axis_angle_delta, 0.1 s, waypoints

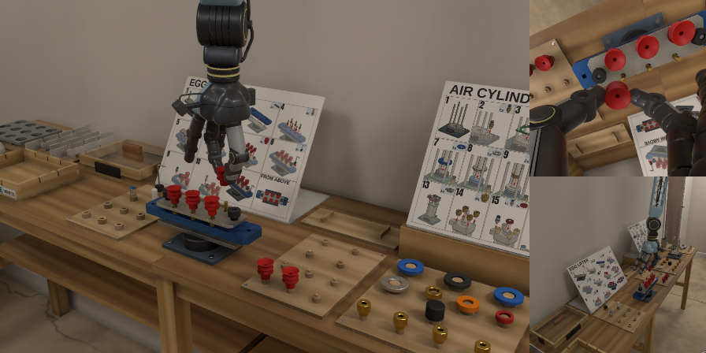R 612 -63 968, 2 4 -100, 45 89 5, 24, tips 0 -25 175, 30 99 175, 0 22 178, -30 97 176. Base. Camera -279 -722 1381, 79 50 -36, 53 -85 -1

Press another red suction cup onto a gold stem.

position: 1.3 4.6 -0.2; rotation: 0.00 0.01 1.00 3.7; gripper: 1.0; thumb: 0.0 1.0 -0.4; index: 0.0 0.0 0.0; middle: 0.0 -1.6 -0.6; ring: 0.0 0.0 0.0
base: 0.0 0.0 0.0
